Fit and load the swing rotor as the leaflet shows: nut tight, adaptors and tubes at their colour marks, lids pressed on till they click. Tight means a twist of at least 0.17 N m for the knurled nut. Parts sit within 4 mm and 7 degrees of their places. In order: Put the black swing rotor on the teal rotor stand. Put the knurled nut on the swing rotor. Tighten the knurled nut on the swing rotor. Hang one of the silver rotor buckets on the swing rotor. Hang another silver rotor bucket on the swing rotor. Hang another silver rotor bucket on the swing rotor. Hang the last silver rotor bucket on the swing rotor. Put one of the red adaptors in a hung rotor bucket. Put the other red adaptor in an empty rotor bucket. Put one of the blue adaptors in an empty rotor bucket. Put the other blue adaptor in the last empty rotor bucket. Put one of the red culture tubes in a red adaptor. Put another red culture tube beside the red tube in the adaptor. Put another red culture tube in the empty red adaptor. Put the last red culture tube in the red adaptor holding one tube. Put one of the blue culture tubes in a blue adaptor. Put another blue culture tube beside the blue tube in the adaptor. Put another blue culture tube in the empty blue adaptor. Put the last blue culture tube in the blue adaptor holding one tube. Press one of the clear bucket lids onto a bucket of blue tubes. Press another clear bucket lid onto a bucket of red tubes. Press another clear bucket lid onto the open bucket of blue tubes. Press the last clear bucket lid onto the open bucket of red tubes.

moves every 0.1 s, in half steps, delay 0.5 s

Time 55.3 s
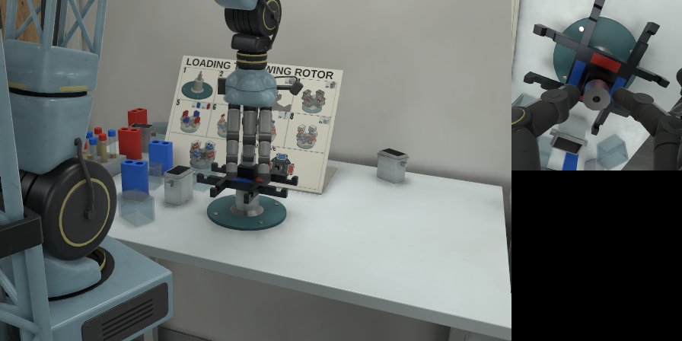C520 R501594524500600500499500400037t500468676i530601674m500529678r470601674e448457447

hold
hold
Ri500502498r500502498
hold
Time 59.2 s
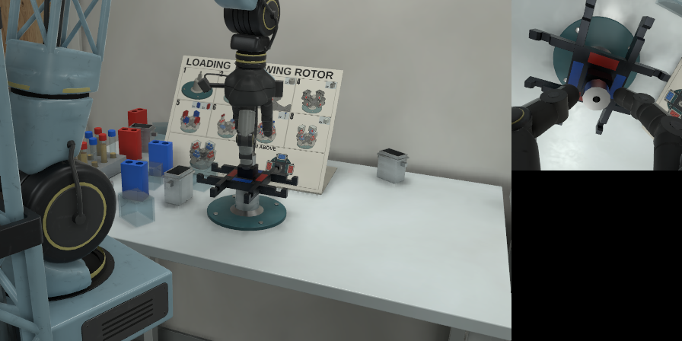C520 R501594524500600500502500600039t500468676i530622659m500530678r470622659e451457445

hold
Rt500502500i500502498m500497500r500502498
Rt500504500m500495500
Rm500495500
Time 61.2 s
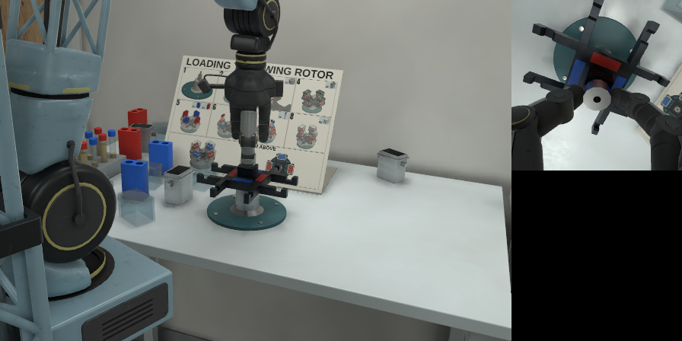C520 R501594524500600500501500600027t500474675i530612668m500524678r470608670e451457445

hold
hold
hold
hold
hold
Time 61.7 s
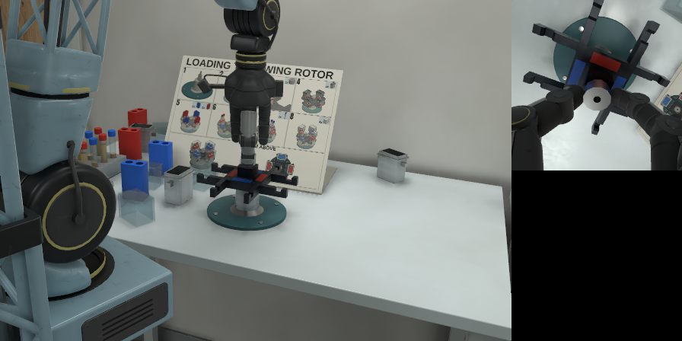C520 R501594524500600500501500600027t500474675i530606671m500524678r470603674e451457445

R500498500
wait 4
R500498500500508500500
R500500500500536500500
R500500500500560500500
R500498500500570500500
R500498500500572500500
R500500500500572500500
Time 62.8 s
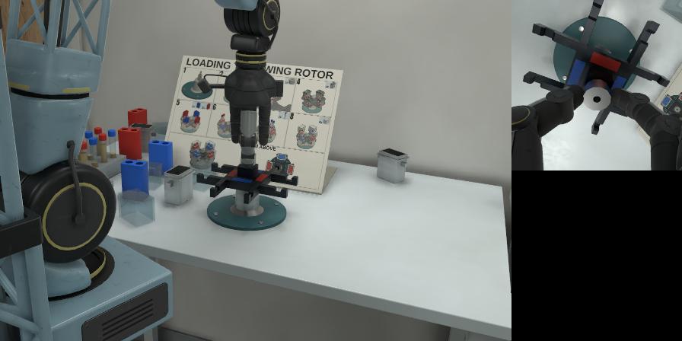C520 R501594524500600500504500600027t500474676i530605672m500524678r470602674e451457445

R501500499501572501500
R501498499501572501500
R500498500500572500500
R500500500500572500500
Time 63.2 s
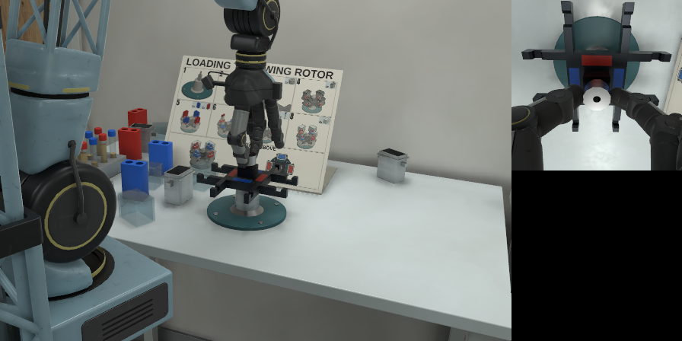C520 R501594524500600500551500586027t500474676i530605672m500524678r470602674e450457445

R501500499500572500500
R500498500500572500500
R499498499500572500500
R499500499500572500500
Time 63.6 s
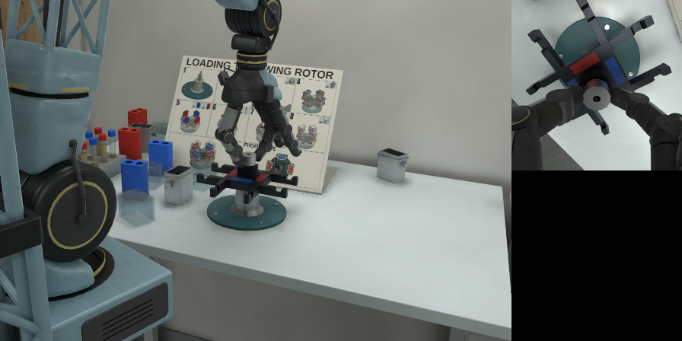C520 R501594524500600500588500548027t500474676i530605672m500524678r470602674e450457446

R500500500500572500500
R501498499500572500500
R501498499500572500500
R500500500500572500500
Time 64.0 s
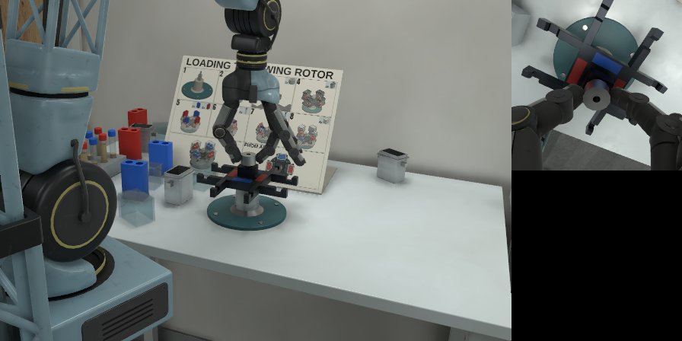C520 R501594524500600500600500495027t500474676i530605672m500524678r470602674e449457446

R500500500500572500500
R500498500500570500500
R500500500500570500500
R500500500500572500500
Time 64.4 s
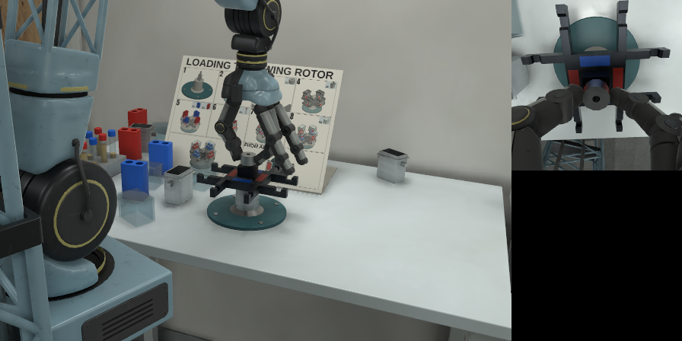C520 R501594524500600500583500444027t500473676i530605672m500523678r470602674e449457446

R499498499500572500500
R500498500500566500500
R500500500500538500500
R500500500500512500500
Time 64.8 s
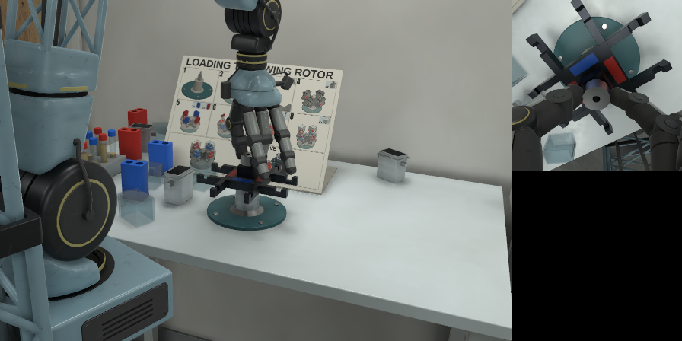C520 R501594524500600500542500409027t500473676i530605672m500523678r470602674e448457447

hold
hold
R500500500500500500500t500504499m500494499r500504497
Rt500501500m500498500r500501499
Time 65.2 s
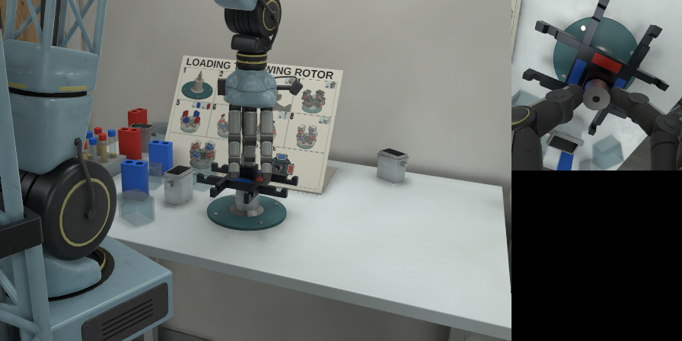C520 R501594524500600500499500400027t500474676i530605672m500523678r470602674e448457447

Rt500499500m500501500r500501500
hold
Rt500499500m500501500
Rt500499500
Rt500496500i500504498m500504500r500505497
Rt500495500m500505500
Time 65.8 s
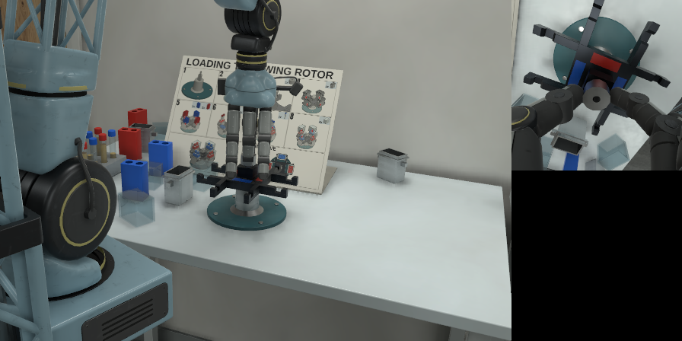C520 R501594524500600500498500400028t500473676i530605672m500524678r470599676e448457447

Rt500497500i500505497r500506496
Ri500505496m500502500r500511492
Ri500513490r500513490
Rr500514489
Ri500511491r500510492
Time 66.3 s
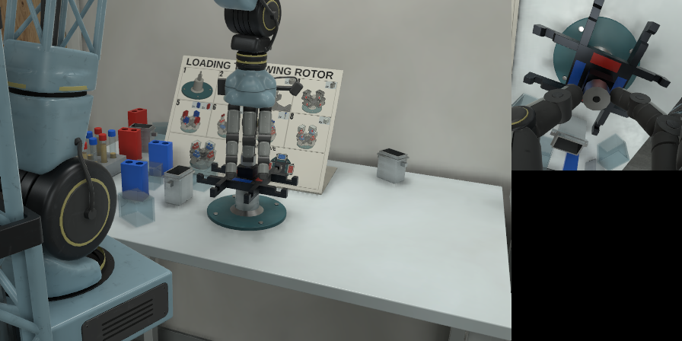C520 R501594524500600500498500400033t500470676i530607671m500527678r470604673e448457447

Ri500507494r500507494
hold
hold
hold
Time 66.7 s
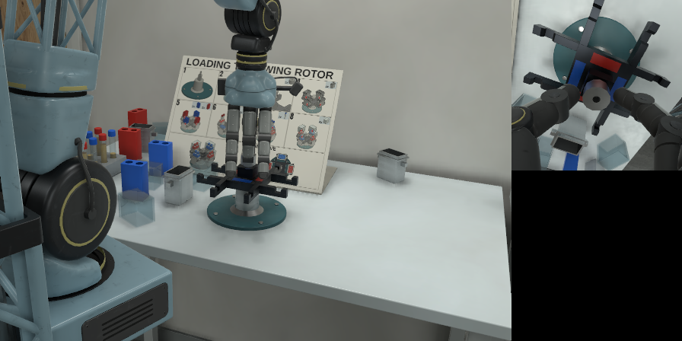C520 R501594524500600500498500400038t500468676i530615665m500530678r470615665e448457447

hold
hold
hold
R500500500500494500500
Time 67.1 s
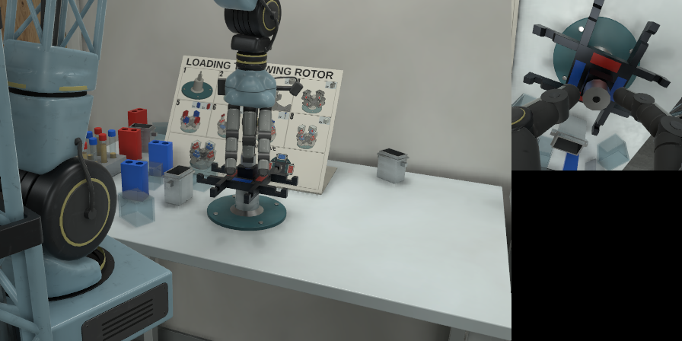C520 R501594524500600500498500400038t500468676i530624658m500530678r470624657e448457447

R500500500500472500500
R500500500500450500500
R500500500500440500500
R501500499500438500500
R501500499500438500500
R499498499500438500500
R499498499500440500500
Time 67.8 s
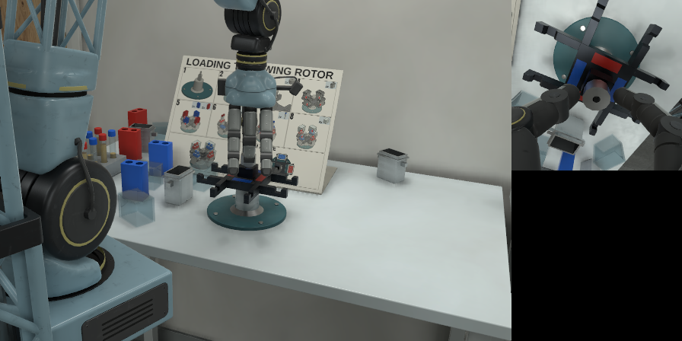C520 R501594524500600500513500401038t500468676i530624658m500530678r470624657e448457447

R500500500500440500500
R500500500500440500500
R500500500500440500500
R500500500500438500500
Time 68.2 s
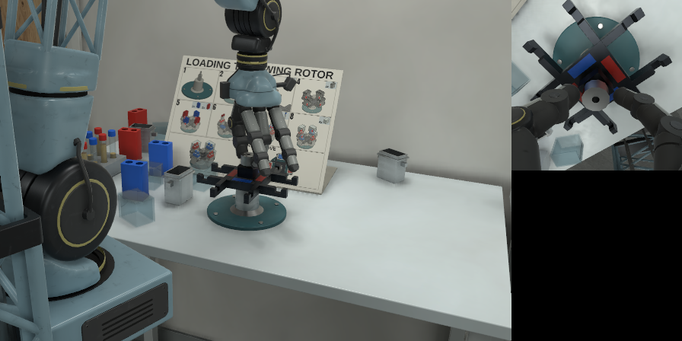C520 R501594524500600500556500417038t500468676i530624657m500530678r470624657e448457447

R500500500500438500500
R500500500500440500500
R500500497500440500500
R500500500500440500500
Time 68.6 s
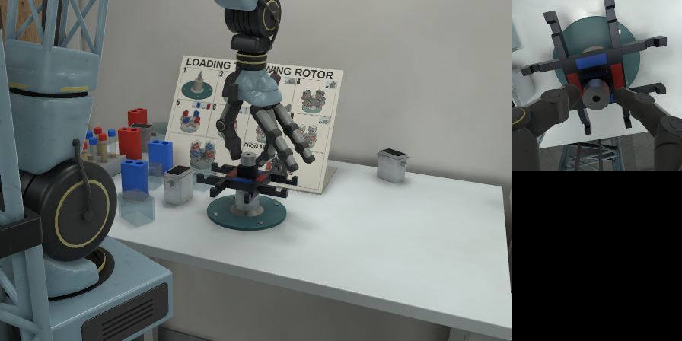C520 R501594524500600500587500451038t500468676i530624657m500530678r470624657e449457446

R500500500500438500500
R500500500500438500500
R500500500499440501500
R500498500499440501500
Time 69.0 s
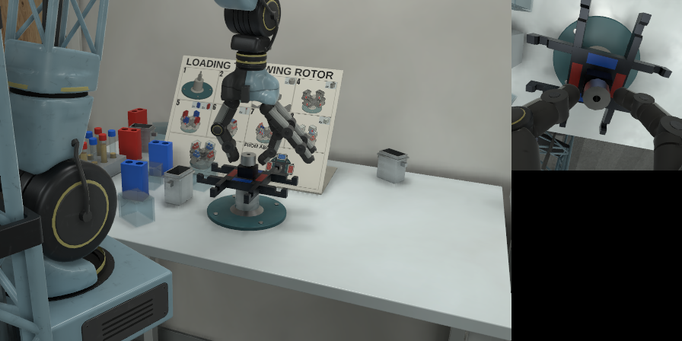C520 R501594524500600500600500495038t500468676i530624657m500530678r470624657e449457446

R500500500500438500500
R501500499500438500500
R501500499500440500500
R501500501500440500500
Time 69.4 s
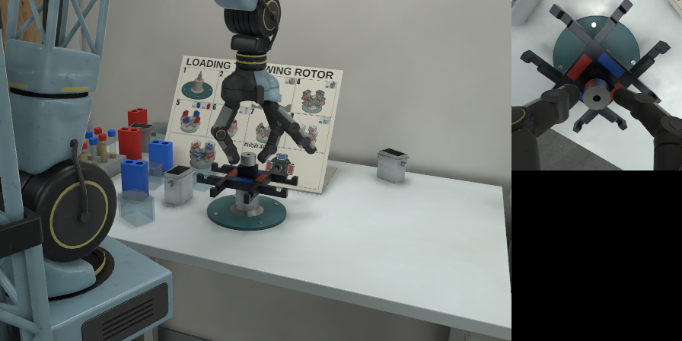C520 R501594524500600500591500541038t500468676i530624657m500530678r470624657e450457446

R500500500500440500500
R500500500500440500500
R500500500501438501500
R500498500500444500500
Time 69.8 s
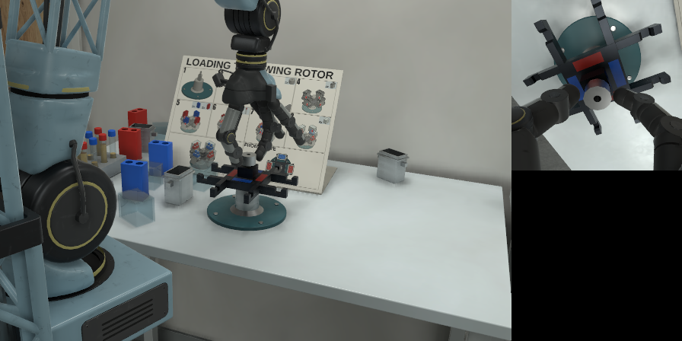C520 R501594524500600499563501578038t500468676i530624657m500530678r470624657e450457446

R500500500500468500500
hold
hold
hold
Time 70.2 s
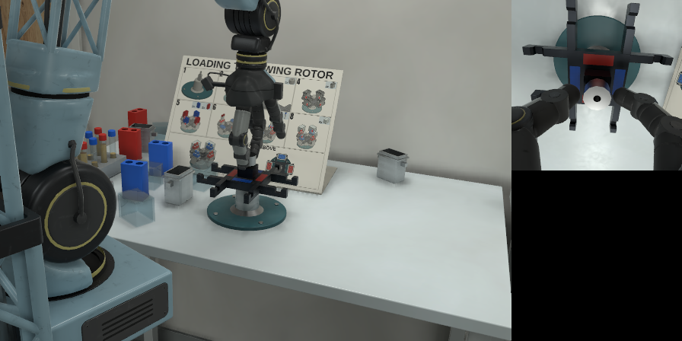C520 R501594524500600500522500598038t500468676i530624657m500530678r470624657e451457445

R499498499500500500500
hold
hold
hold
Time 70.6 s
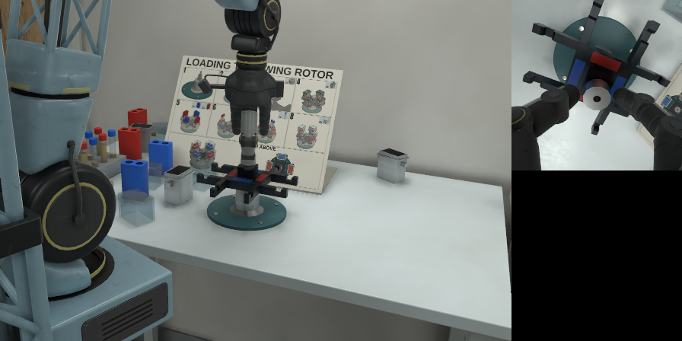C520 R501594524500600500502500600038t500468676i530624657m500530678r470624657e451457445

Rt500502500m500498500
Rt500505500m500495500
Rm500495500
Rt500505500m500495500
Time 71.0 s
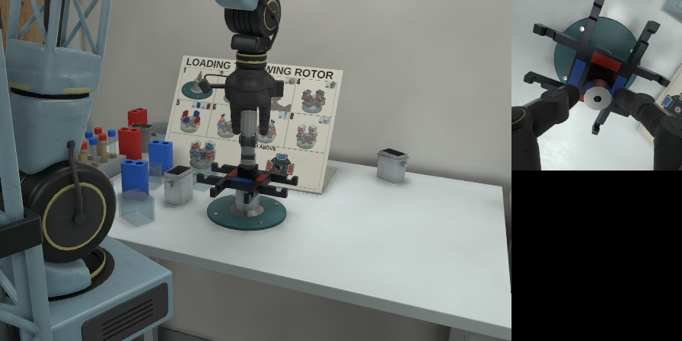C520 R501594524500600500502500600038t500468676i530624657m500530678r470624657e451457445

Rt500505500m500494500
Rt500505500m500499500
Rt500501500m500497499
Rt500504498i500498502m500492497r500497503
Rt500505498i500493506m500489497r500493506
Rm500490497
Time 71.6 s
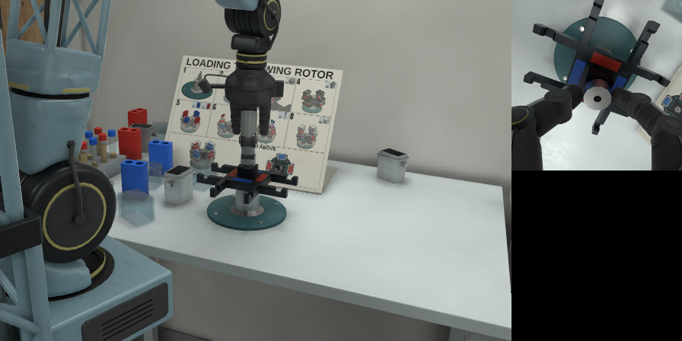C520 R501594524500600500502500600029t500473676i530624657m500525679r470624657e451457445

Rt500506498i500492507m500489497r500492506
Ri500492506r500492506
Ri500492506r500492506
Ri500493505m500490497r500492505
Rr500492505
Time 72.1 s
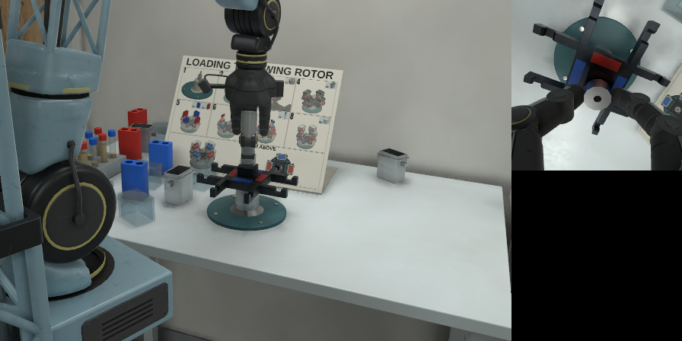C520 R501594524500600500502500600027t500475676i530621661m500524678r470620661e451457445

Rr500492505
Rr500492505
hold
hold
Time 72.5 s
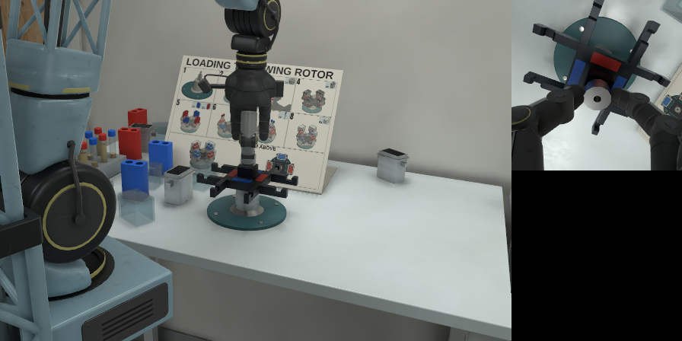C520 R501594524500600500502500600026t500475676i530609669m500524678r470611668e451457445

hold
hold
hold
hold
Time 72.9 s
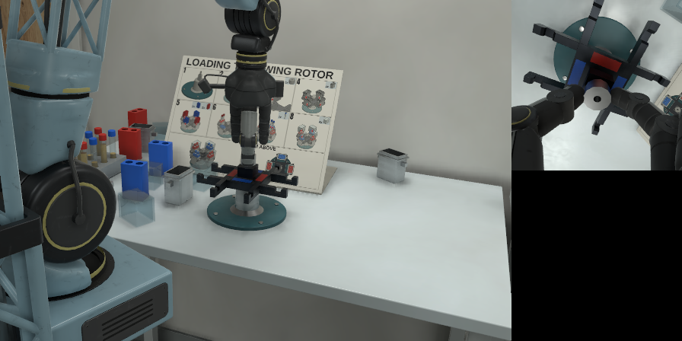C520 R501594524500600500502500600026t500475676i530606671m500524678r470602673e451457445

R500500500500508500500
R500500500500534500500
R500500500500558500500
R500500500500570500500
R500500500500572500500
R500500500500572500500
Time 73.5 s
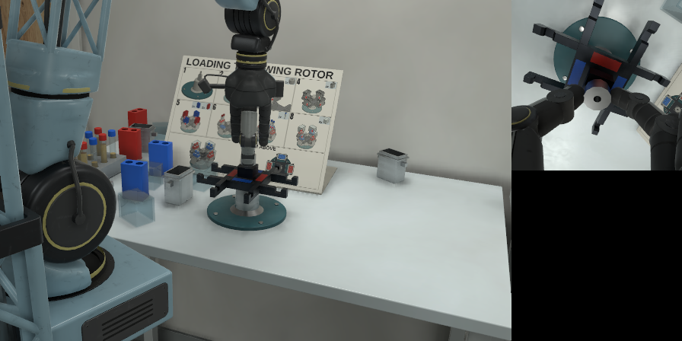C520 R501594524500600500504500600026t500475676i530606671m500524678r470600675e451457445

R500500500500572500500
R501500499500572500500
R501500499500572500500
R500500500500572500500
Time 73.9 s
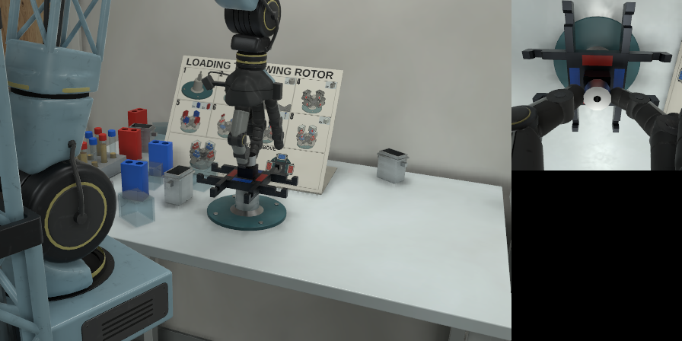C520 R501594524500600500550500587026t500475676i530606671m500524678r470600675e450457445

R500500500500572500500
R500500500500572500500
R500500500500572500500
R500500500500572500500
